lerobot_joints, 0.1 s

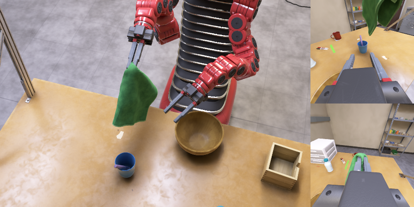R joints 17 25 -27 26 -35 -33 -12, 768 -141 475, 96 4 -26, 4 -100 -1, 6. L joints -14 10 21 29 53 -22 4, 721 -10 187, 78 -52 -34, -55 -83 0, 48. Torso joints 546. Camera 1541 177 1409, -56 -17 -81, -29 96 0
{"right_j1.pos": 17.5, "right_j2.pos": 24.6, "right_j3.pos": -26.8, "right_j4.pos": 25.7, "right_j5.pos": -34.8, "right_j6.pos": -33.5, "right_j7.pos": -12.4, "right_grip.pos": 8, "left_j1.pos": -13.8, "left_j2.pos": 10.1, "left_j3.pos": 21.1, "left_j4.pos": 28.7, "left_j5.pos": 52.8, "left_j6.pos": -22.2, "left_j7.pos": 3.6, "left_grip.pos": 60, "t1.pos": 545.8}

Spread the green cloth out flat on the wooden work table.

{"right_j1.pos": 17.5, "right_j2.pos": 24.7, "right_j3.pos": -26.8, "right_j4.pos": 25.7, "right_j5.pos": -34.8, "right_j6.pos": -33.4, "right_j7.pos": -12.3, "right_grip.pos": 9, "left_j1.pos": -14.9, "left_j2.pos": 9.9, "left_j3.pos": 21.4, "left_j4.pos": 29.1, "left_j5.pos": 49.9, "left_j6.pos": -22.2, "left_j7.pos": 6.8, "left_grip.pos": 60, "t1.pos": 545.8}
